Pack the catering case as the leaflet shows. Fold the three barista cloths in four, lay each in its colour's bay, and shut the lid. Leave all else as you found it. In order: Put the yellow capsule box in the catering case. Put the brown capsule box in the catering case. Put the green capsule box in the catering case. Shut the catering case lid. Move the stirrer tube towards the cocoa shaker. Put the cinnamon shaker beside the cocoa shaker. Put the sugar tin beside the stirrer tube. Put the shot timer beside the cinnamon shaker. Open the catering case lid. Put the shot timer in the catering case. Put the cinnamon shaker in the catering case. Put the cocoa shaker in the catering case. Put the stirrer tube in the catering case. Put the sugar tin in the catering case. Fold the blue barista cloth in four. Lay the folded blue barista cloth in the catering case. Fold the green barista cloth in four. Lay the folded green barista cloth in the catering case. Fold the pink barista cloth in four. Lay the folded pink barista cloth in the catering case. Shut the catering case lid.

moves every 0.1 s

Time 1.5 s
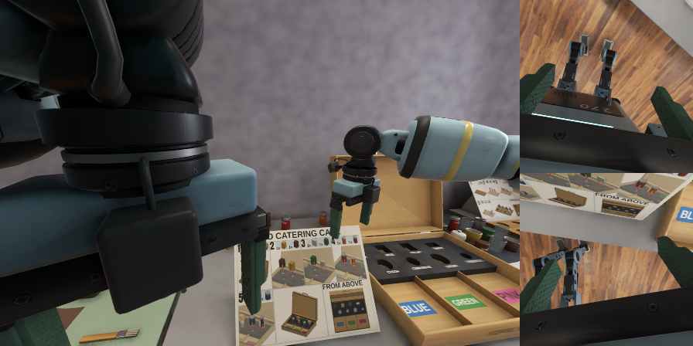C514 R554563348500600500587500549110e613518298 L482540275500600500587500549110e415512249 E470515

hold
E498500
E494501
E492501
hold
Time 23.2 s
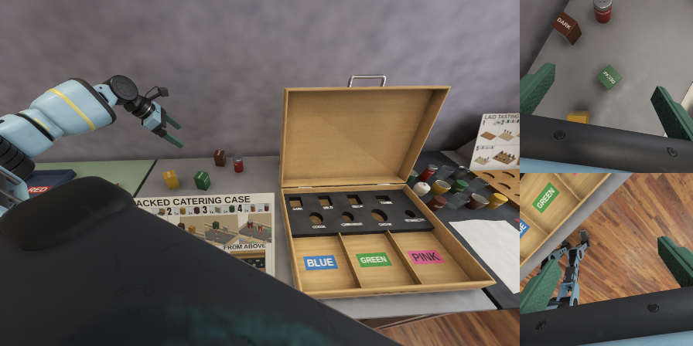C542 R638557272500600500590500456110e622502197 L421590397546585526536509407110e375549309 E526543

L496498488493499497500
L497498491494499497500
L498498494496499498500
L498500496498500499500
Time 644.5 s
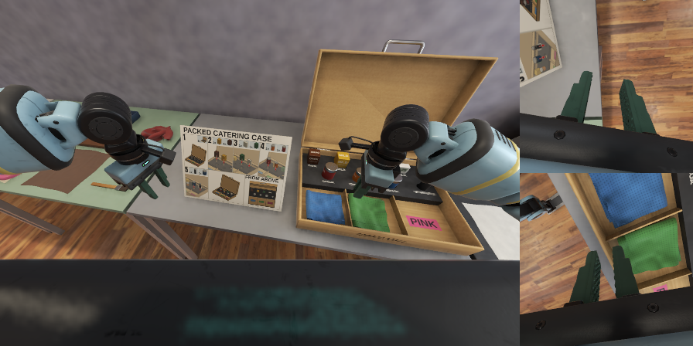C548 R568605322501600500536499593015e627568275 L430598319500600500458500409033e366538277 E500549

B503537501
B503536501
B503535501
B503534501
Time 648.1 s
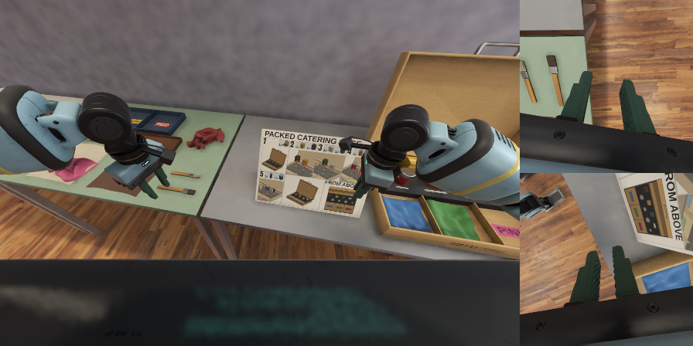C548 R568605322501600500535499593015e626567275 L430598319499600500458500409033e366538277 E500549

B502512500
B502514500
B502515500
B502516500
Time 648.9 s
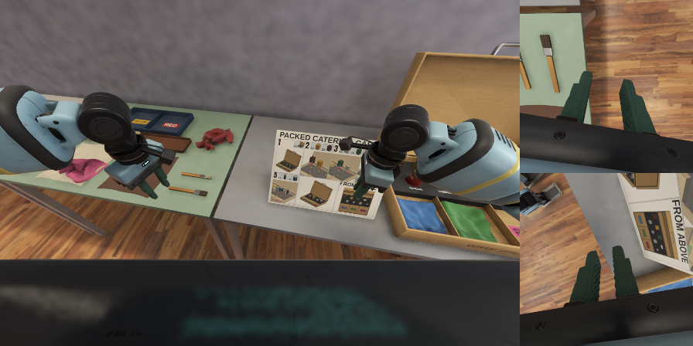C548 R568605322501600500535499593015e626567275 L430598319499600500458500409033e366538277 E500549

B503524501
B503525500
B503526499
B504527500
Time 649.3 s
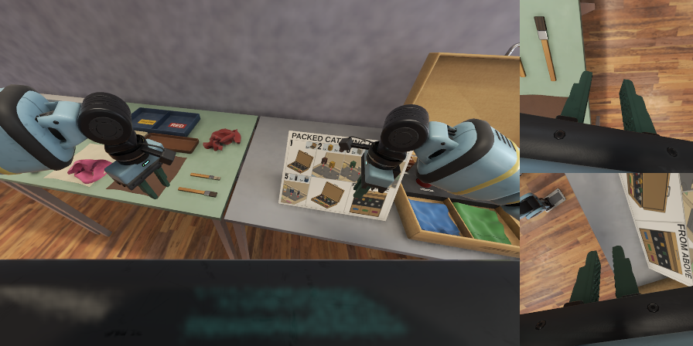C548 R568605322501600500536499593015e625567275 L430598319499600500458500409033e365538277 E500549

B504528500
B504530500
B504531500
B504532500
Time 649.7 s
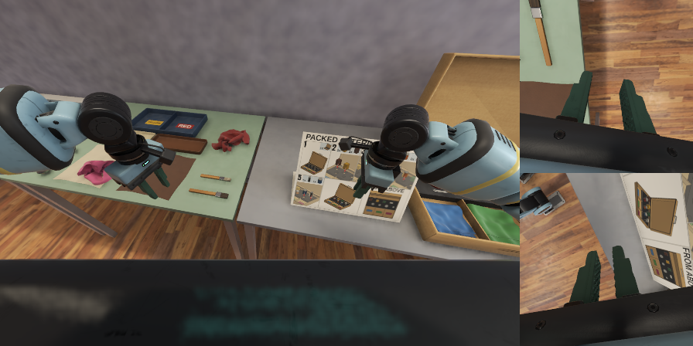C548 R568605322501600500535499593015e626568275 L430598319499600500458500409033e366538277 E500549

B504533500
B504534500
B504534501
B504535501
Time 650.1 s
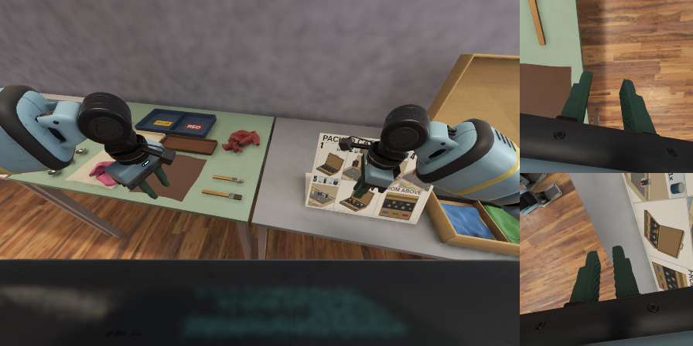C548 R568605322501600500535499593015e626567275 L430598319499600500458500409033e366538277 E500549

B504536500
B504537500
B505538500
B505538500
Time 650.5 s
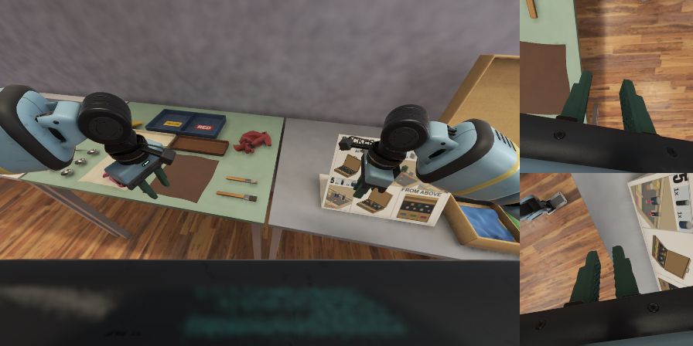C548 R568605322501600500535499593015e624568276 L430598319499600500458500409033e364538277 E500549

B505538500
B505539500
B505540500
B505540500
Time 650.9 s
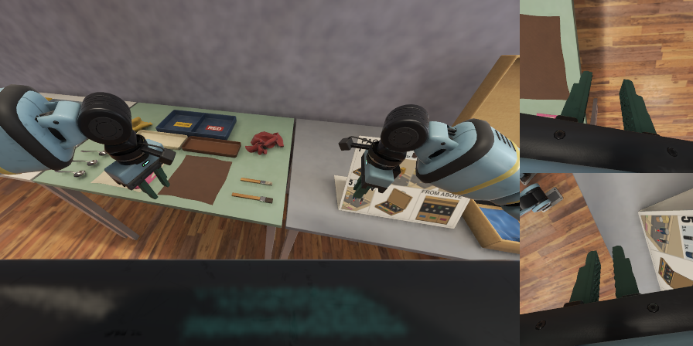C548 R568605322501600500535499593015e624567276 L430598319499600500458500409033e364538277 E500549

B505540500
B505540500
B505540500
B505540500
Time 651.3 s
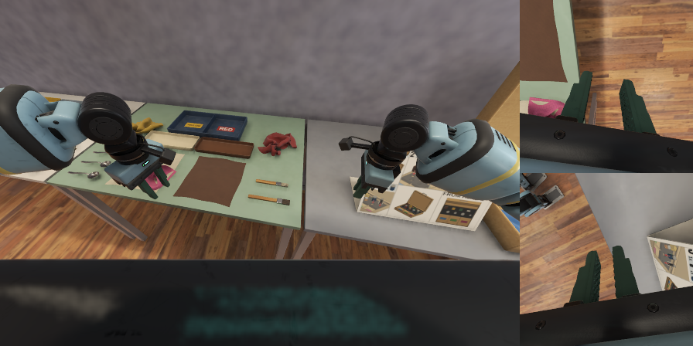C548 R568605322501600500536499593015e624567275 L430598319499600500458500409033e364538277 E500549

B505541500
B505541501
B505541501
B505540500
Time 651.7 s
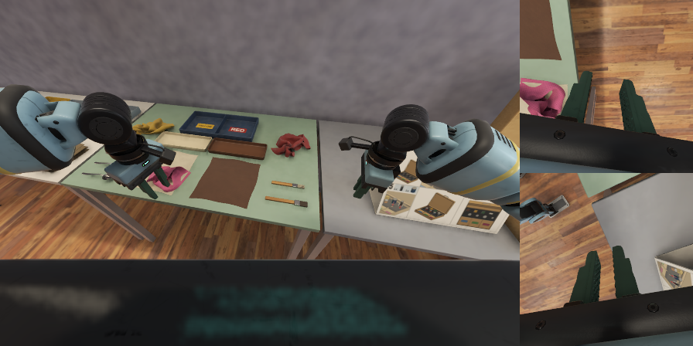C548 R568605322501600500536499593015e626567275 L430598319499600500458500409033e366538277 E500549

B505540500
B505540500
B505540500
B505539500
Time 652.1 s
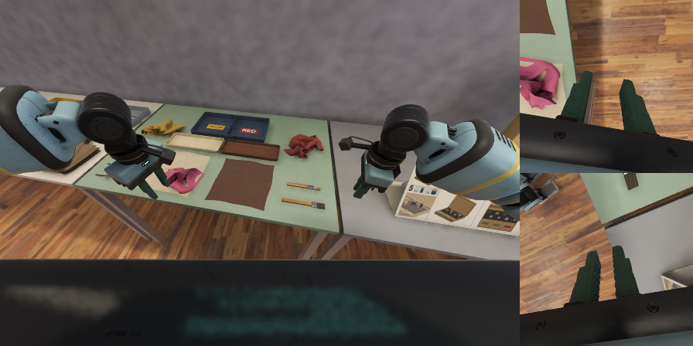C548 R568605322501600500535499593015e626567275 L430598319499600500458500409033e366538277 E500549

B504538500
B504538500
B505537500
B505536500
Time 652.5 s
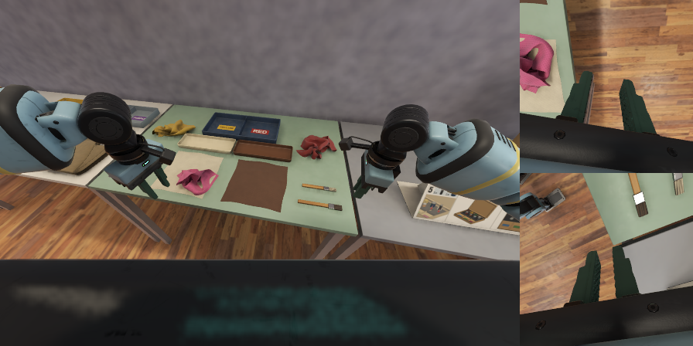C548 R568605322501600500535499593015e626568275 L430598319499600500458500409033e366538277 E500549

B504536500
B504535500
B504534500
B504533500
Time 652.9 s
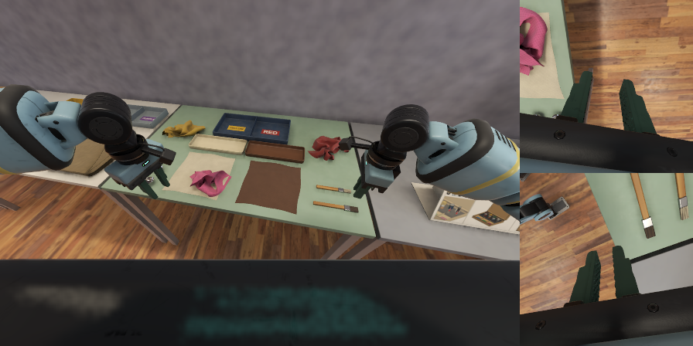C548 R568605322501600500536499593015e626568275 L430598319500600500458500409033e366538277 E500549

B504533500
B504532500
B504530501
B504529501
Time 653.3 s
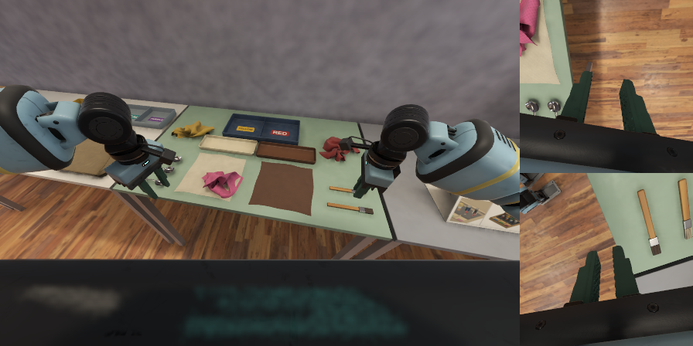C548 R568605322501600500536499593015e627568275 L430598319500600500458500409033e367538277 E500549

B504528500
B503527500
B503526500
B503525500
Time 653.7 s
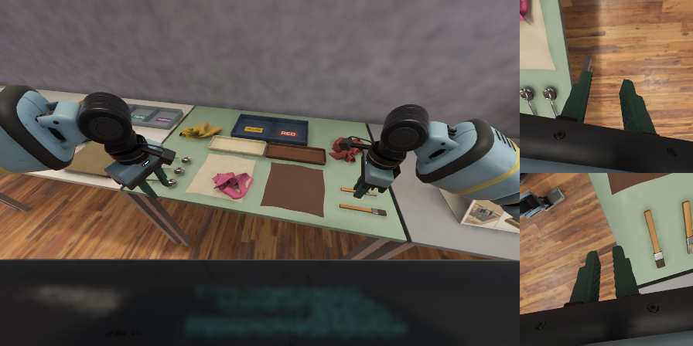C548 R568605322501600500536499593015e626568275 L430598319500600500458500409033e366538277 E500549

B503523500
B503521500
B502520500
B502519500
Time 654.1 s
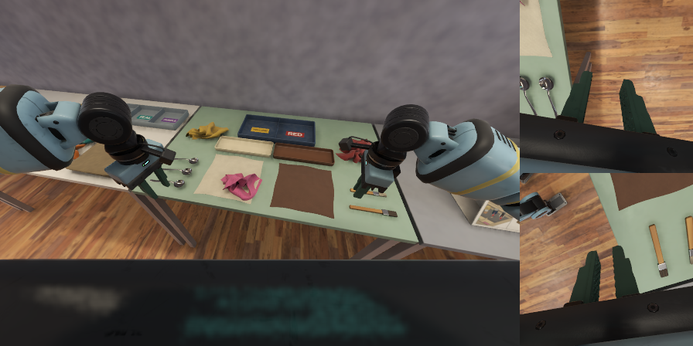C548 R568605322501600500536499593015e626567275 L430598319499600500458500409033e366538277 E500549

B502518500
B502516500
B502515500
B502513500
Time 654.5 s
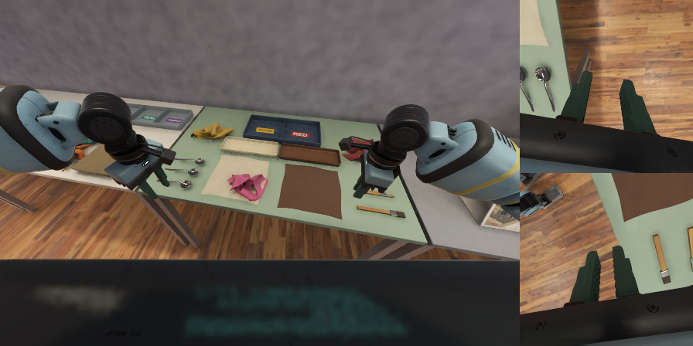C548 R568605322501600500536499593015e626567275 L430598319500600500458500409033e366538277 E500549

B501511500
B501510500
B501509500
B501507500
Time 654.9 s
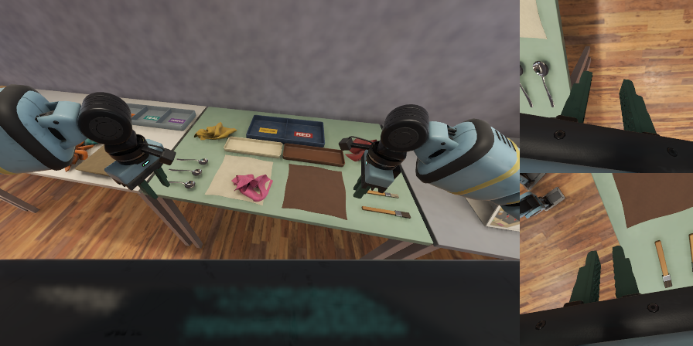C548 R568605322501600500536499593015e626568275 L430598319499600500458500409033e366538277 E500549

B501505500
B501503500
hold
hold
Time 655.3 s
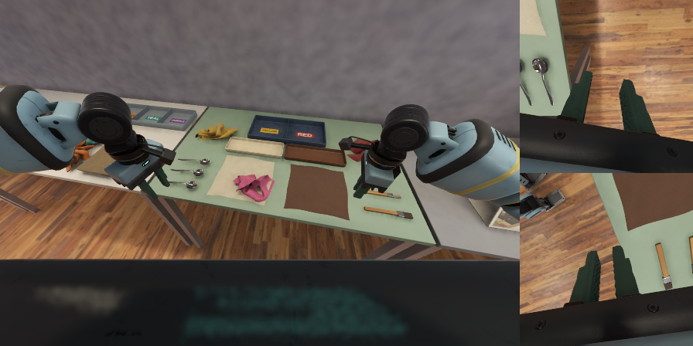C548 R568605322501600500536499593015e626567275 L430598319500600500458500409033e366538277 E500549

hold
L511508507504497496500
L521516515509495492500
L525519518511494491500
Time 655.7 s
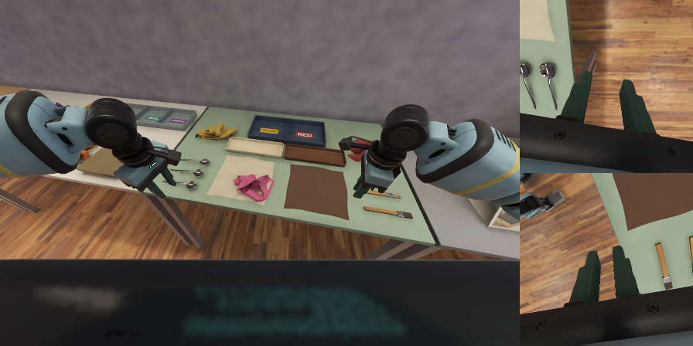C548 R568605322501600500535499593015e626568275 L433600321503600504461505408033e367540278 E500549

L525518518511494490500
L525517517510494490500
L525517517510493490500
L524517518511493490500
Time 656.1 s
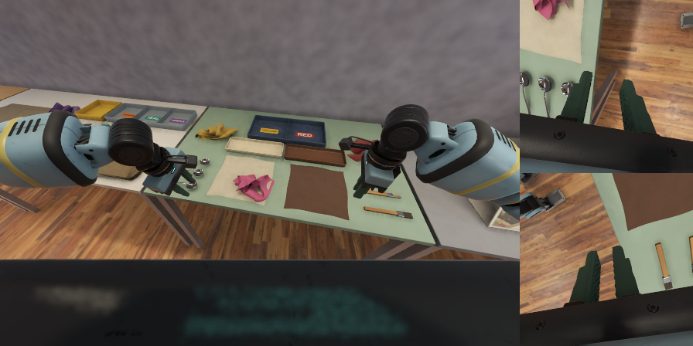C548 R568605322501600500536499593015e626568275 L446609330518596523474527407033e369545281 E500549

L524518518511494490500
L524517517511494491500e508514509
L524516517511493491500e509515509
L525516518511493490500
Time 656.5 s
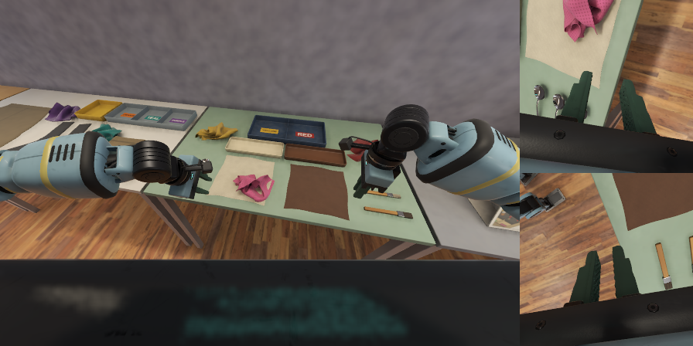C548 R568605322501600500536499593015e626567275 L455616337526589537486542410033e372552285 E500549

L525516518511494490500
L525516517511494490500
L524516517511494490500
L522518516511493491500
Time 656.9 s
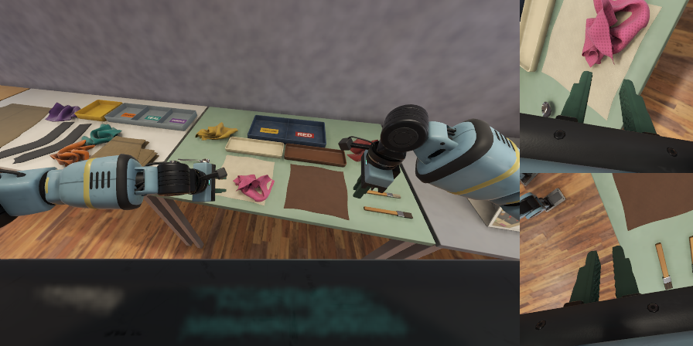C548 R568605322501600500536499593015e626568275 L467624345535575555503558419033e378564288 E500549

L519521515511493491500
L514525515511493490500
L509527513511494490500
L506529512511494491500
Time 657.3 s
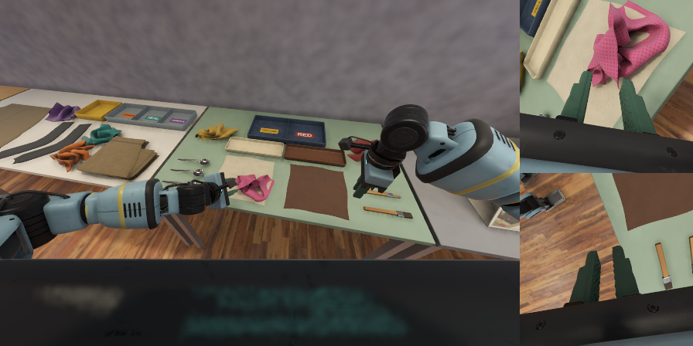C548 R568605322501600500535499593015e626568275 L473633351539562568518567428033e383580286 E500549

L504529510511494491500e512538484
L501519506507496494500e507524489
hold
hold
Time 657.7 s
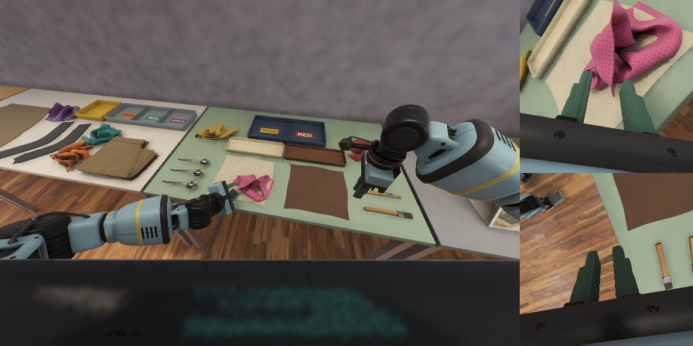C548 R568605322501600500535499593015e626568275 L475642354540550577529573438033e386590282 E500549

hold
L500504503
L500507506
L501507507
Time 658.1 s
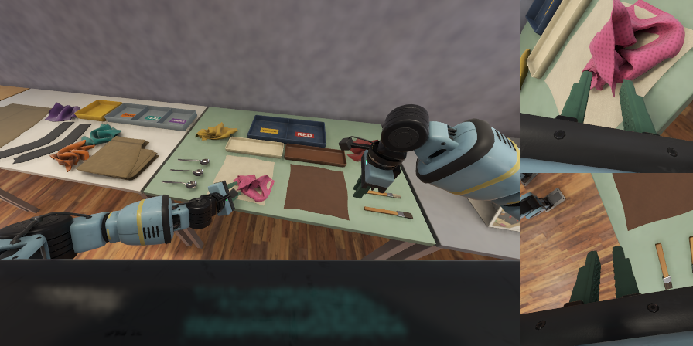C548 R568605322501600500536499593015e626568275 L475644355539550577529573438033e387591282 E500549

L501506507
L501506506
L501506507
L503505507
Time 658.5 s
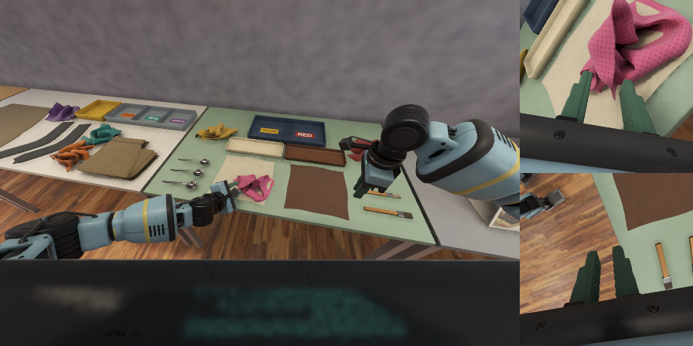C548 R568605322501600500536499593015e626567275 L476647358540550577529573438033e390592283 E500549

L504505507
L503505508
L503505508
L503505508
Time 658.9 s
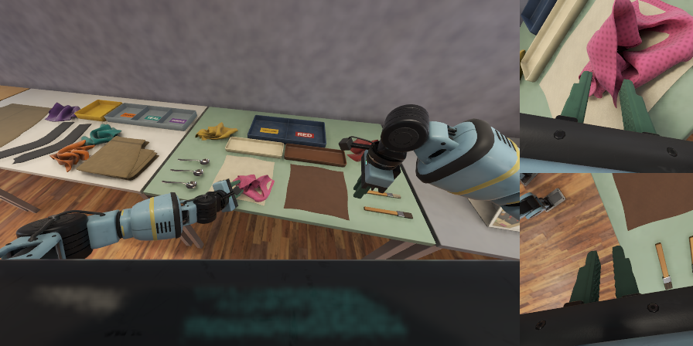C548 R568605322501600500536499593015e626567275 L477649361539550577529573438033e393593284 E500549

L502505507
L501504504
hold
hold
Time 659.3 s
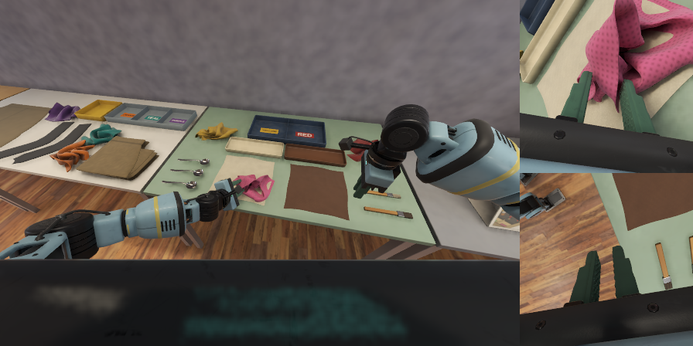C548 R568605322501600500535499593015e626567275 L478650364540550577529573438033e394594285 E500549

hold
L499501500500500500503
L499502501500500500497
L498503502
L498503502500500500497
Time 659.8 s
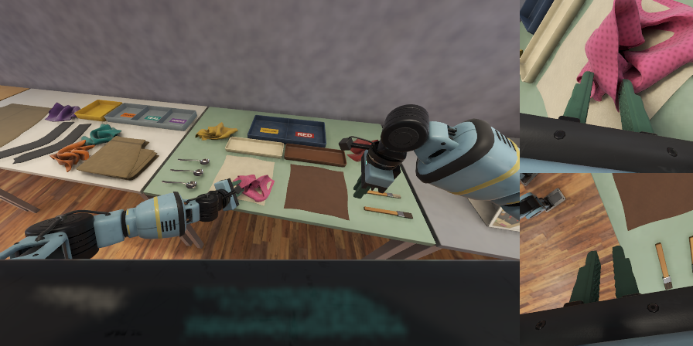C548 R568605322501600500536499593015e626567275 L477651364540550577530573438030e394594285 E500549

L498503501
L499503501500500500490
L500503500500500500490
L500503500500500500493
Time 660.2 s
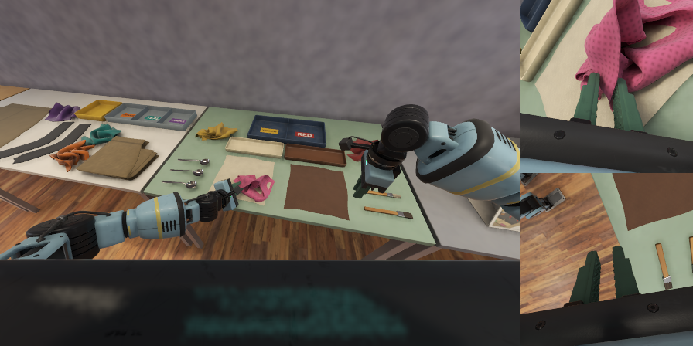C548 R568605322501600500536499593015e626567275 L477652364539550577530573438017e395595284 E500549

hold
hold
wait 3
L499500500500500500495
L499500500500500500495
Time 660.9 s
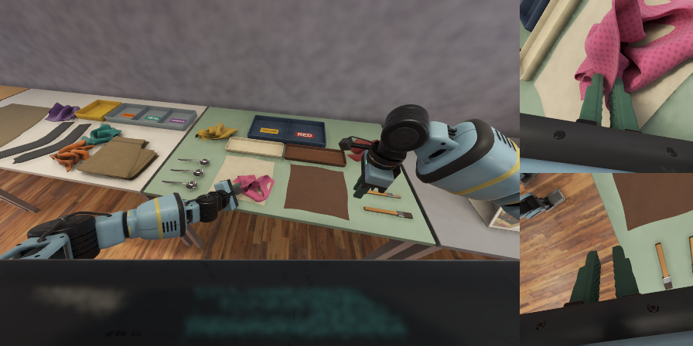C548 R568605322501600500536499593015e626567275 L477653364539550577530573438006e395595284 E500549

hold
hold
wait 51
L503486500497498500500
L506471499493496500500
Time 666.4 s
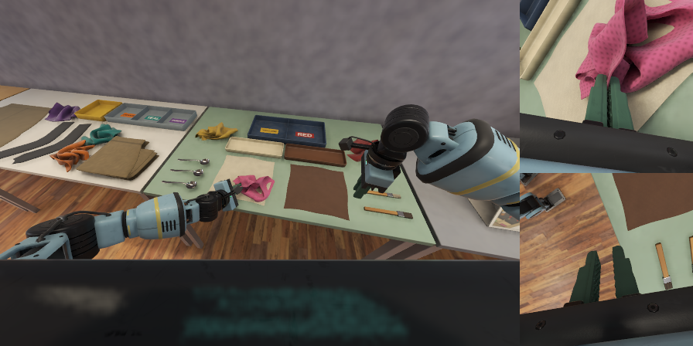C548 R568605322501600500536499593015e626568275 L477651364539551577530572437002e394594285 E500549

L506465500491496500500e497469520
L506466501491496500500e499469520
L505466502490496501500
L506468500487495501500
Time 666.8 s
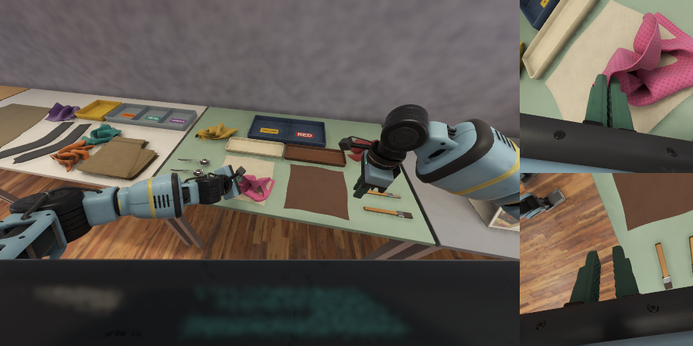C548 R568605322501600500536499593015e626568275 L479637365534560573534564431002e394581293 E500549

L507466499487494500500
L508466498487494500500
L508466498486494500500
L508466498486494500500
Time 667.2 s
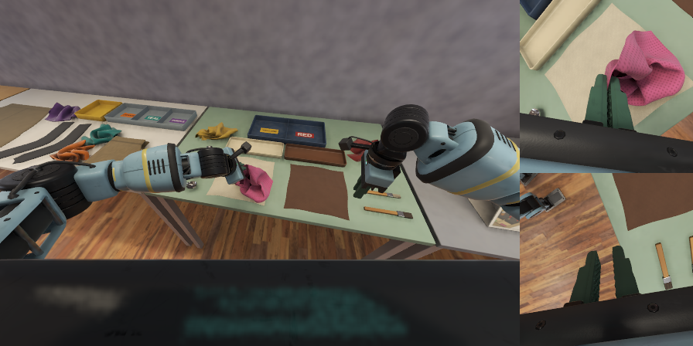C548 R568605322501600500536499593015e626568275 L482621364527575560541548422002e397570300 E500549

L508467498486494500500e513473514
L508466497486494500500
L507467494487495500500
L507466492487495500500
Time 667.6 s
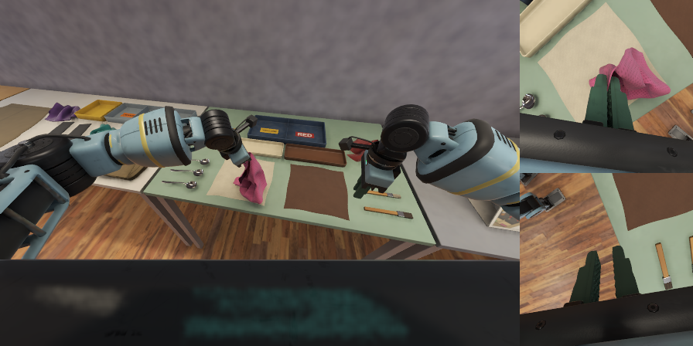C548 R568605322501600500536499593015e626568275 L486606362523586546548531418002e403559305 E500549

L504467489489495501500
L503466486491496501500
L501467485492496500500
L501467484492496500500
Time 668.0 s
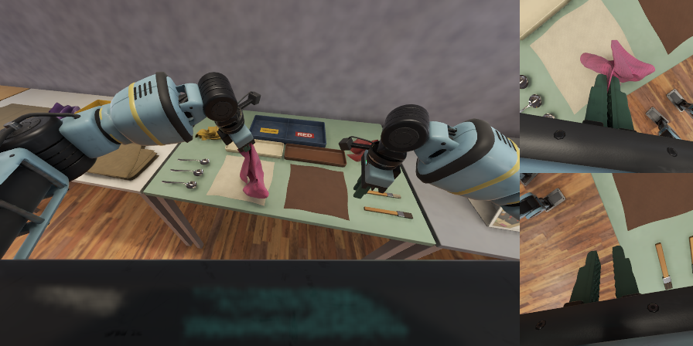C548 R568605322501600500535499593015e626567275 L487591356520592534553519418002e406551307 E500549

L501467483491497500500e504479502
L501466483491497500500e505478501
L500467484491496500500e505481501
L500468484492496500500
